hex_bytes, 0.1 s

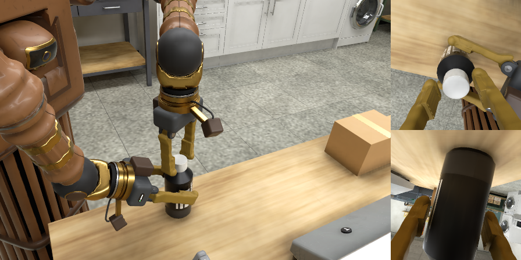R -10 451 463, 82 42 39, -44 0 90, 64. L -16 384 462, 0 100 0, -55 0 -83, 43. Camera 521, 2 57 82, 100 -4 0

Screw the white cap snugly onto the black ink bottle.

7F77FD7FC8008117FB25A800800800800800800758
